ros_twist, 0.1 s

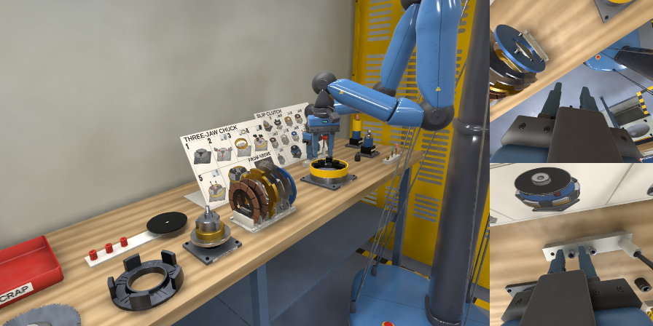R 477 -249 44, 0 0 -100, -42 -91 0, 28. L 340 228 218, 1 0 -100, -93 -36 -1, 38. Base. Camera 166 1216 533, 40 -86 -33, -91 -40 -7

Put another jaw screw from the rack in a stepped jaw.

right_twist: {linear: {x: 0.001, y: 0.001, z: 0.006}, angular: {x: 0.00, y: 0.00, z: 0.00}}
right_gripper: {position: 0.000}
left_twist: {linear: {x: 0.000, y: 0.000, z: 0.000}, angular: {x: 0.00, y: 0.00, z: 0.00}}
left_gripper: {position: 0.038}
cmd_vel: {linear: {x: 0.000, y: 0.000}, angular: {z: 0.00}}
